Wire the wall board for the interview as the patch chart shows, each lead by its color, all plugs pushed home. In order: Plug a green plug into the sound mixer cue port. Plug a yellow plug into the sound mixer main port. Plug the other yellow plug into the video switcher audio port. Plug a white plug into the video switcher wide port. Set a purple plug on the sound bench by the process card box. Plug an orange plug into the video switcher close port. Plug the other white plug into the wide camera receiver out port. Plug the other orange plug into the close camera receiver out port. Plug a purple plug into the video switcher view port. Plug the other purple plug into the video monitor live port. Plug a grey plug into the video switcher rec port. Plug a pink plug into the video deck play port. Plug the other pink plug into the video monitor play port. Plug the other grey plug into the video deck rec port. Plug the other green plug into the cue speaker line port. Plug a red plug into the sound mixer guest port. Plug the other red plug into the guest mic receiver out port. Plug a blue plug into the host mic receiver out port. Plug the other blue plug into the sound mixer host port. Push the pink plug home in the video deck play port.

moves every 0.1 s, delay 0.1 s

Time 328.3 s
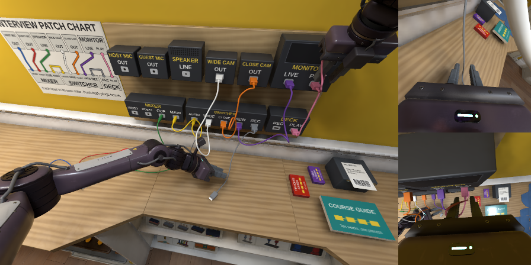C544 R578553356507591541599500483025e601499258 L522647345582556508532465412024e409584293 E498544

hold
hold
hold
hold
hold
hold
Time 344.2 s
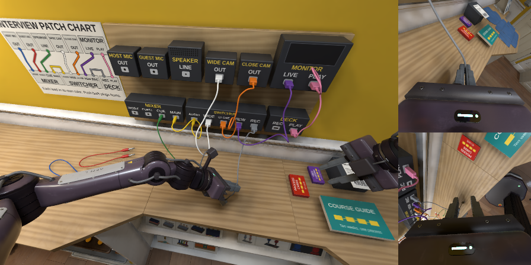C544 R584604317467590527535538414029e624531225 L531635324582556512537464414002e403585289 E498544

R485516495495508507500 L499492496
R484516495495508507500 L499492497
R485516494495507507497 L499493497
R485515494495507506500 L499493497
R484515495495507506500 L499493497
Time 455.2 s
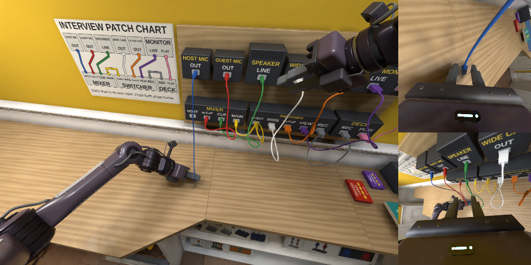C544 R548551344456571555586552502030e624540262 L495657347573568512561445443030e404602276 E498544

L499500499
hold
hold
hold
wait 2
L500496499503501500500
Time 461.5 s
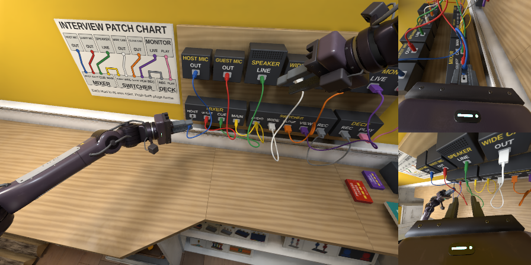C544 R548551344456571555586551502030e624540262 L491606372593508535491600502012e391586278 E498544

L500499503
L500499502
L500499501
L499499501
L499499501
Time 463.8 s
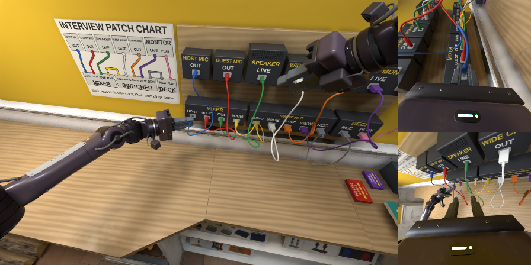C544 R548551344456571555586551502030e624540263 L492606377593508535491600502012e395586282 E498544

L501499503
L501499502
L501499501
L500499501
L501499502
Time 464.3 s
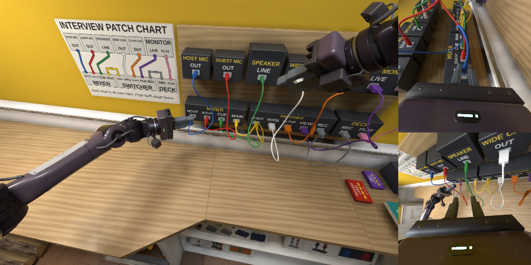C544 R548551344456571555586551502030e624540262 L492606378593508535491600502012e396586283 E498544

hold
L501499503
L501498504
L501498504
L501498505
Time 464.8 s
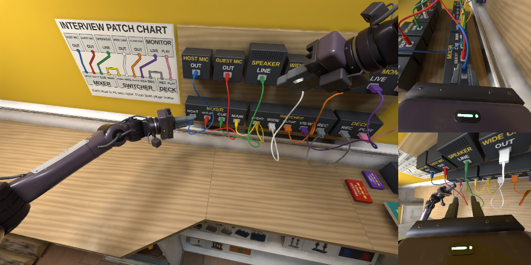C544 R548551344456571555586551502030e624540263 L492606379594508534491600502012e397585284 E498544

L501499505
L502499506
L502499506
L501499505
L501499505
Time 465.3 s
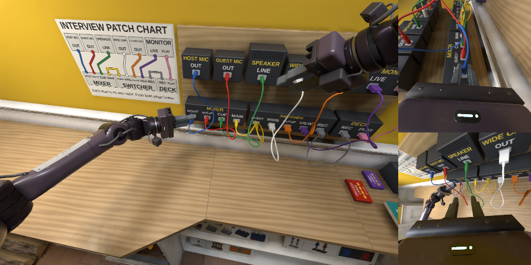C544 R548551344456571555586551502030e624540263 L493606381594508534491600502012e398585285 E498544

L501499505
L501499505
hold
L501499504
L501499505
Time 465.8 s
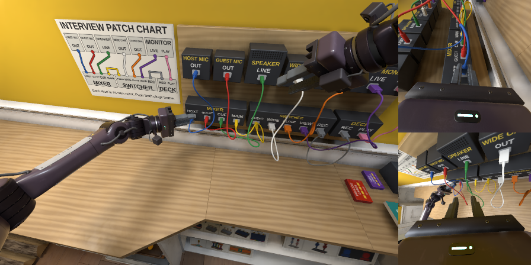C544 R548551344456571555586551502030e624540263 L493606382594508534491600502012e399585286 E498544

hold
L501498506
L501498507
hold
L501498508
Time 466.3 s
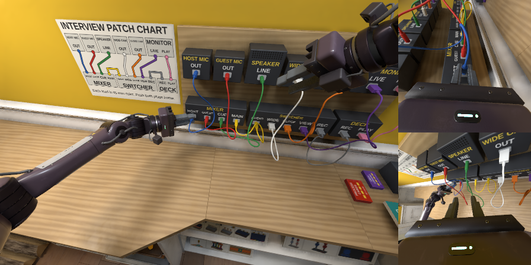C544 R548551345456571555586551503030e624540264 L493606383594508534491600502012e399585287 E498544

hold
L500500501500499500500
L501499501
hold
L501499501
hold
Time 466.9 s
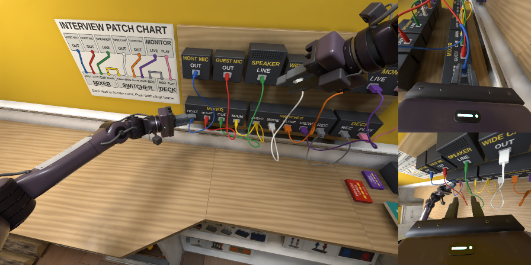C544 R548551344456571555586551502030e624540263 L493606382594508534491600502012e399585286 E498544

hold
L501499500501499499500
L501499498
L500499497500499500500
L500498496
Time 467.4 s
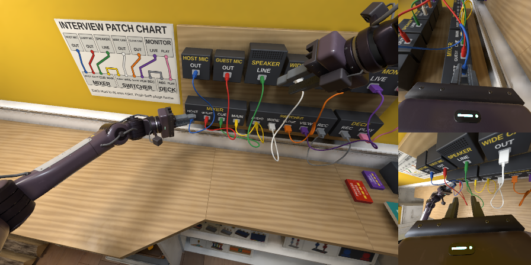C544 R548551344456571555586551502030e624540262 L493606381593507535492600502012e398586284 E498544

hold
L499499495
hold
hold
L499498498500500500500
hold
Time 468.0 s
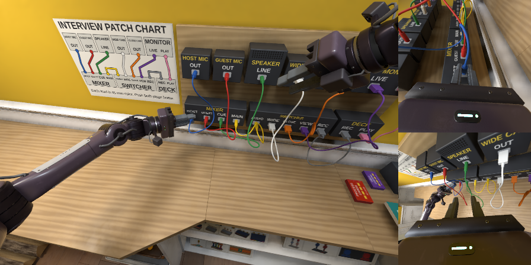C544 R548551344456571555586552502030e624540261 L492606381593507536491600502012e397586283 E498544

hold
hold
L499499499
hold
hold
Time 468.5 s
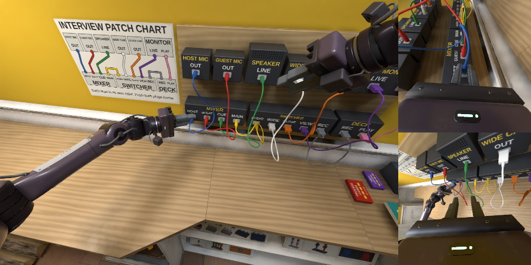C544 R548551344456571555586551502030e624540262 L493606381593508536491600501012e397586284 E498544

hold
L499499498500500500518
hold
hold
hold
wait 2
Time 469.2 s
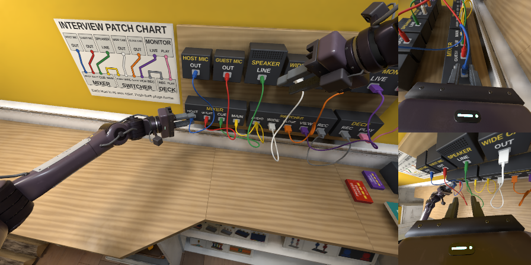C544 R548551344456571555586551502030e624540262 L493606381593508536491600501028e398586284 E498544

hold
hold
R500502496500499500504 L496499496
R501504492500498500500 L493498493500501500500
R502506488501496500500 L489498492
R503508486501495500500 L487498493
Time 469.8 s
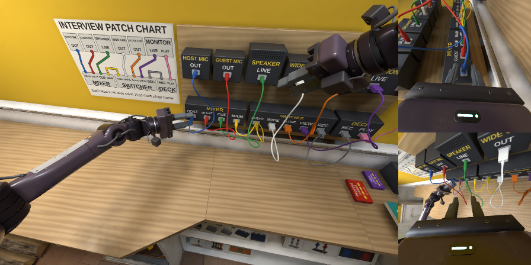C544 R548552342455571554586552504034e625541261 L491606380593508536491600501030e396585283 E498544

R504509485501495500500 L485498494
R505510485501495500505 L485498493501500499505
R506513483500494500500 L484500489
R508516480500493500504 L481501484500500500507
R511520475501493500500 L477501479
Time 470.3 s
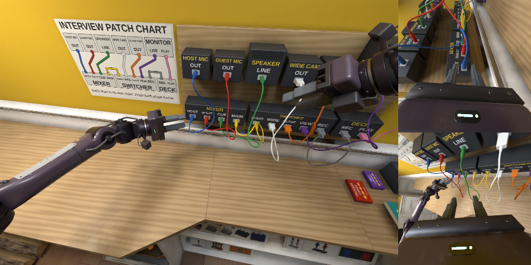C544 R551558335450570550585551513039e628547251 L483606376593507535492600502030e391585278 E498544

R512524472501492500505 L474503475500500500506
R513524471501491500500 L473503472
R514524472501491500504 L474504472500501500505
R514525476501492500500 L477504472
R515527480500492500503e495513473 L480503472500500500505
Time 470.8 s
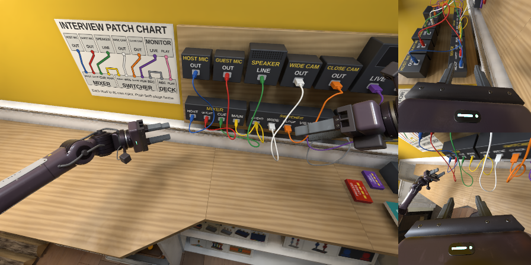C544 R558571321442569544582551527052e629557231 L470608363593508535491600502047e380582265 E498544

R518528484500493500500 L484503471
R520528486500494500504 L487503471500500499505
R520528487501494500500 L489503471
R518528488501494500500e494503484 L490503471500501500503
R515523490500496500500 L492502476
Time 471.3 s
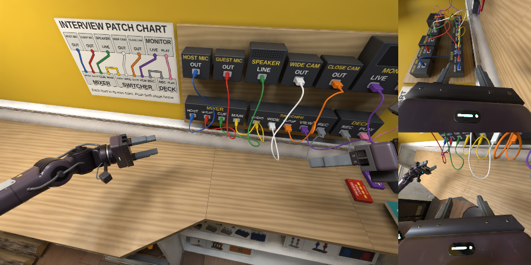C544 R568586313437568536577551538059e626561216 L461609348593507536492600502057e373576251 E498544

R511516493500497499500 L494501483
R505509496 L497501491
R501502498500500500504
R500499499500500500500
hold
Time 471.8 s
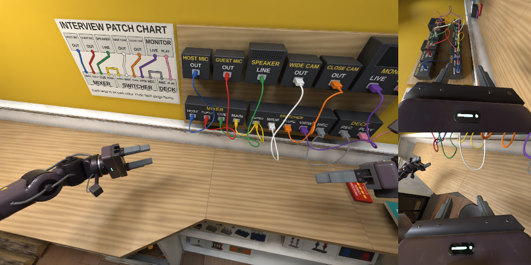C544 R573594310435568534575551542059e624562213 L459611341593507535492600502060e370573246 E498544

hold
R499500498500500500504
L499499499
hold
R500499499
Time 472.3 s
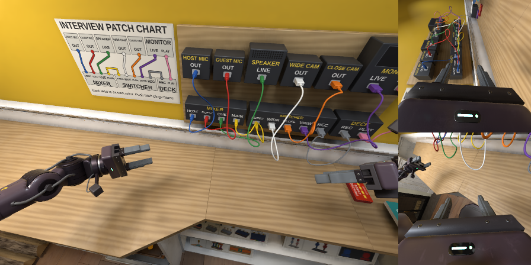C544 R573594310435568533575551542063e624562213 L458610341593507535492600502060e370573246 E498544

hold
R500499499500500500503
hold
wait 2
R501500499500500500494
hold
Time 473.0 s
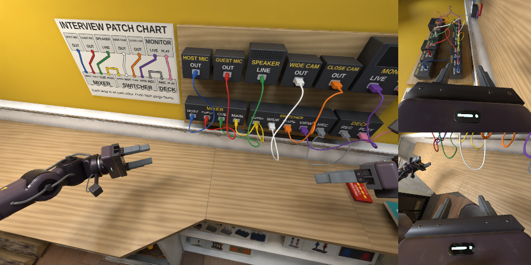C544 R573594310435568533575551542066e625562213 L458610341593507535492600502060e370573246 E498544

hold
R499499499501500500504
hold
hold
hold
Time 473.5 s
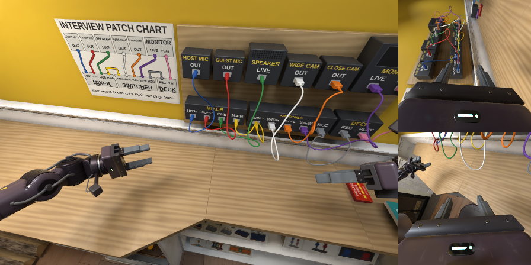C544 R573594310435568534575551543060e624562212 L458610341593507535492600502060e370573246 E498544

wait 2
B499497499
B495489497
B489478494
R505500497500500500500 B483467491
B478458489
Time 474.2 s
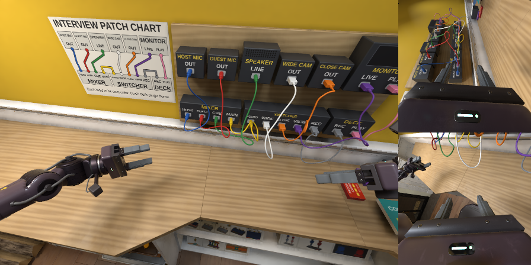C544 R574594309435569533575550543060e625562212 L459611340593507535492600501060e371572245 E498544

B474451487
B472447486
B471446485
B472447485
B474449486
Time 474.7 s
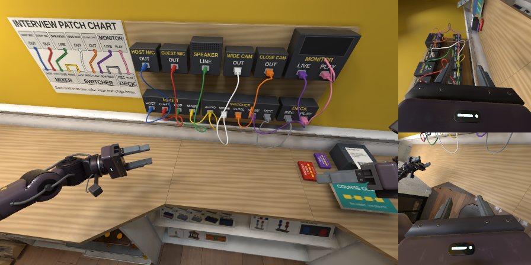C544 R574594310435568533575550543060e621562214 L458610340593507535491600502060e367572246 E498544

B477454487
B480462489
B485472492
B491483496
hold
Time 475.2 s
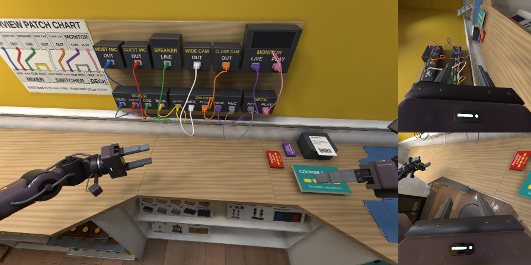C544 R573595310435568534575551543060e622562214 L458610341593508535491600502060e368573247 E498544

hold
hold
hold
hold
hold
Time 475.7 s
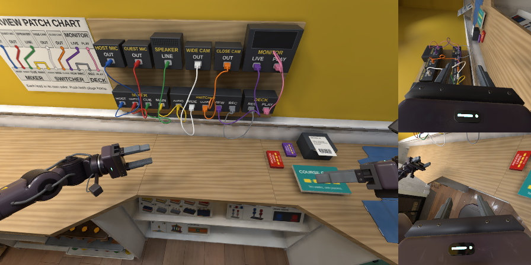C544 R574594310435569533575550542060e625562212 L459611340593507535492600501060e371573245 E498544

hold
hold
R499499501500500500503
R499500507500501501500
R500500516500501502495
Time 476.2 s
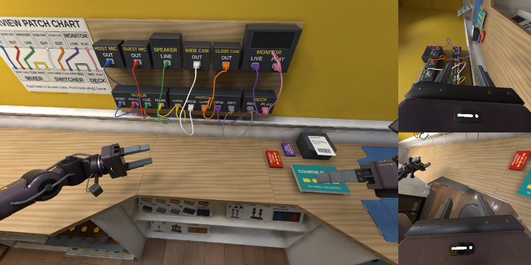C544 R574594311435568534575551542060e625562213 L458610341593507535492600502060e371573246 E498544

R502500529499502504500
R503501540499503505488
R502502543499503506500
R500501541499504506487
R500501540500504505500
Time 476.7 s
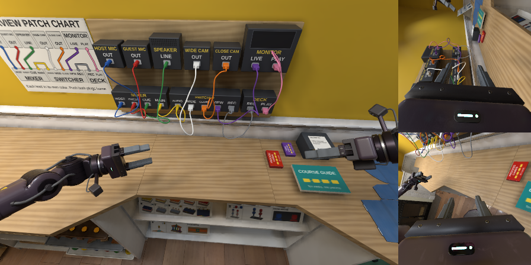C544 R574595330431563535572558538047e629558227 L458611341593507535491600501060e370573245 E498544

R501501541500504505496
R501500542500504506500
R501501542499504506496
R500501540499505508500
R500502535499506510500
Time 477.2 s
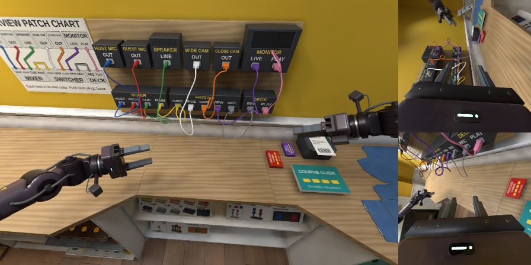C544 R575596353426556539567567532039e629554246 L458610340593507535491600502060e370572245 E498544

R500503525499507511500
R500503515498508512497
R500503510498508513507
R500504509498508513500
R500505510498508513500
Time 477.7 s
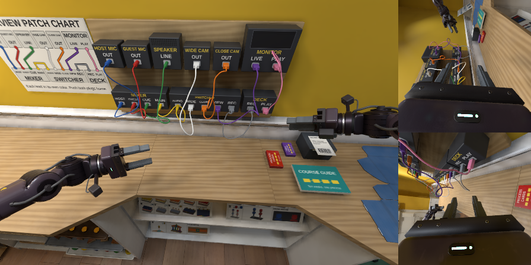C544 R575598365421540547554582521036e628554253 L458610340593507535492600502060e370572245 E498544

R500505511498508513496
R501505511498507513500
R501504510498507513495
R501504510498508513500
R501504510498508513500e498504511
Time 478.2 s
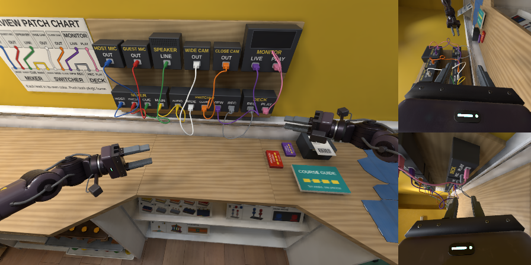C544 R575602371421523556534593510031e628557255 L458610340593507535492600502060e370572245 E498544

R501504510498508513500
R501504511499508513496
R500506510498507513500
R499504511498507512500
R493503517499507511500
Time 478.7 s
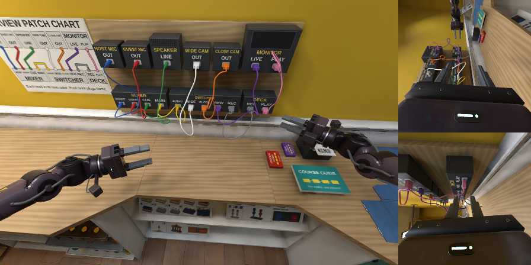C544 R576605377426507566511599502027e626561260 L458611340593507535492600502060e370573245 E498544

R486502523499506509500
R483501521499503505500
R485499515500501502503
R492499507
hold
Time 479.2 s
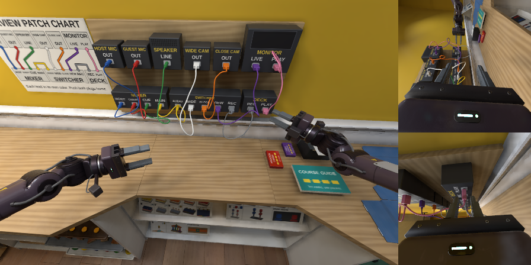C544 R569606388430500571500600500027e622567269 L459611340593507535492600501060e370572245 E498544

hold
R500499498500500499503
R499499499500500499496
R499499499500500500500
R500499499
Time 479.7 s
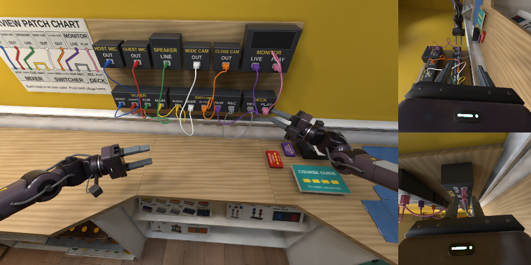C544 R569606388430500571500600500030e621567270 L458611340593507535492600502060e370572245 E498544

hold
hold
R499499499
R498499500500501500500
R496499502
R496499503500501500503
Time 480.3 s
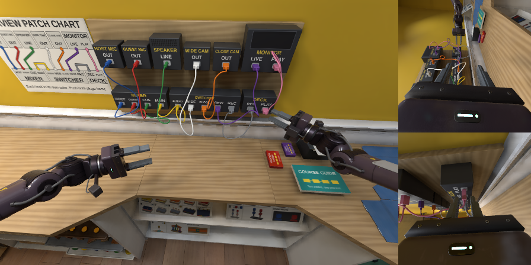C544 R569606388430500572500600500026e621567270 L458611340593507535492600502060e370572245 E498544

R496499503500502500500
R495499503
R495499502501501500496
R496499502501501500500
R496499502500502500500
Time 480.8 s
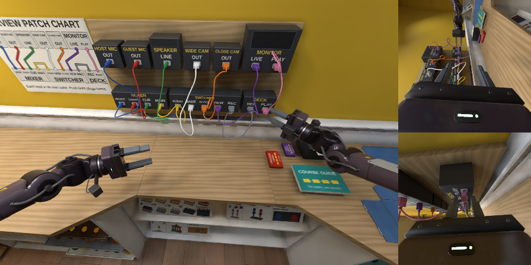C544 R566606390432500573500600500029e620568271 L458611340593507535492600502060e370572245 E498544

R496498503
R496499502500501500500
R497499502
R498500502
R498499502
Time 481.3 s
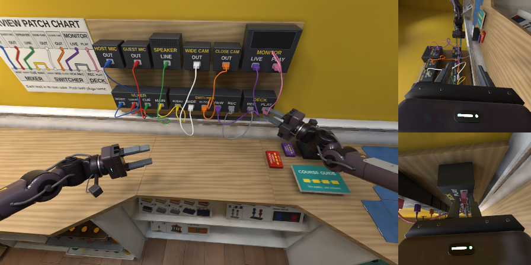C544 R564606392434500575500600500022e620568272 L458611340593507535492600502060e370572245 E498544

hold
R499499500
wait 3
R500499498500500500478
hold
hold
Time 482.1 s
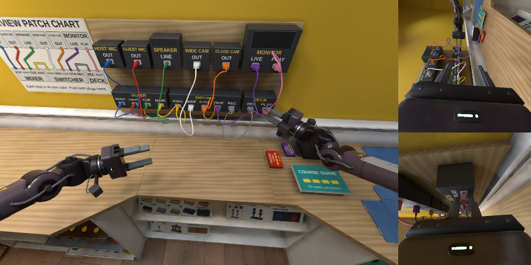C544 R564606393434500575500600500022e619568273 L458611340593507535492600502060e370572245 E498544

hold
hold
hold
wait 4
R500499500
R500499500500498500500
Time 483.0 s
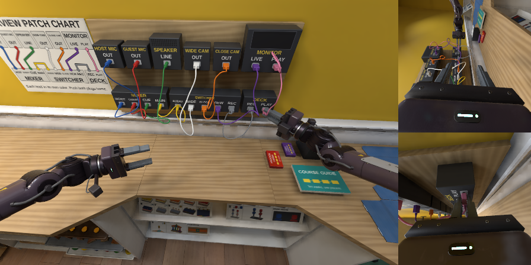C544 R564606393434500575500600500011e619568273 L458611340593507535492600502060e370572245 E498544

R500499501500497500500
R501499502500497500500
R500499503500497500500
R500499504500498500500
R500499504500498500500
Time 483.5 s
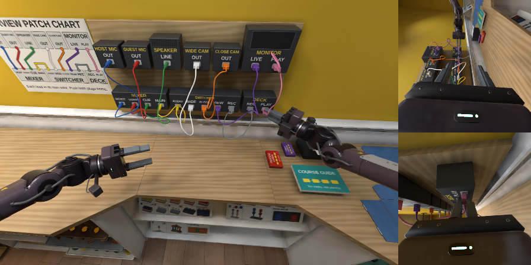C544 R564606394429500570500600500011e618569275 L458611340593507535492600502060e370573246 E498544

R500499505
R500499505500499500500
R500499505
R500499506
R500499507 L500500500
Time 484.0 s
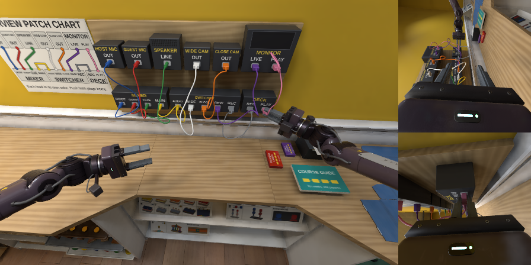C544 R564606394427500568500600500011e617570277 L458611341593507535492600502060e370573246 E498544

R500499508
R500500501500500500500
R500500501500501500500
R499500501
hold
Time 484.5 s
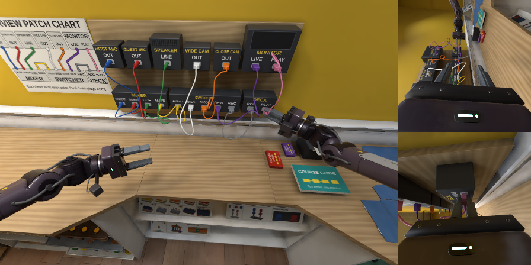C544 R564606394427500568500600500011e617570276 L459611341593507535492600502060e371573246 E498544

hold
hold
R499499501500501500500
R499499499
R499499498
R499499497
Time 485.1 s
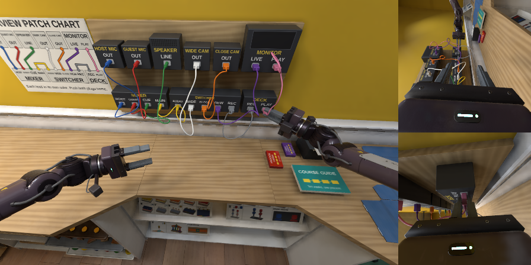C544 R564606393427500569500600500011e618570276 L458611340593507535492600501060e370573245 E498544

hold
hold
R499499496
R499499495
hold
hold
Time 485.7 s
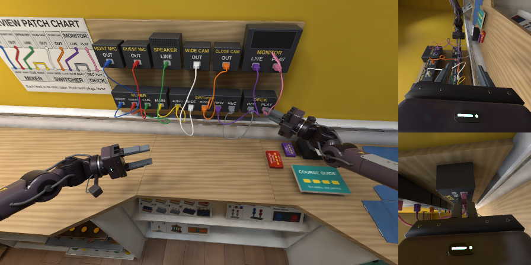C544 R564606393428500569500600500011e618569274 L458611340593507535492600501060e370572244 E498544

R500498498500500500500
hold
hold
hold
R500499499500500500500
hold
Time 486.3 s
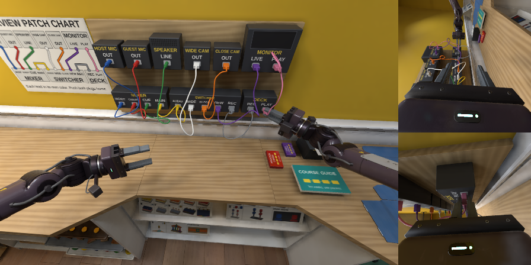C544 R564606393428500569500600500011e618569275 L459611340593507535492600502060e370572244 E498544

hold
hold
R500499499500500500514
R500499499500500500510
hold
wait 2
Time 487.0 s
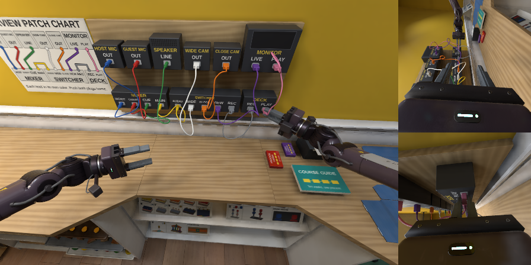C544 R564606393428500569500600500012e618569275 L459611340593507535492600502060e370572245 E498544

hold
hold
hold
R503499493
R506499488501500500500
R508499487
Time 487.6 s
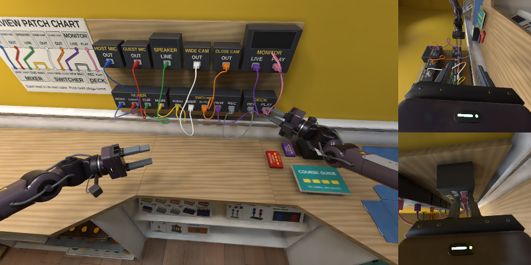C544 R565606392428500569500600500021e619569274 L459611340593507535492600502060e370572245 E498544

R510499487
R514499484
R518500479500500500506
R517501474500501500500
R514503472500502500514
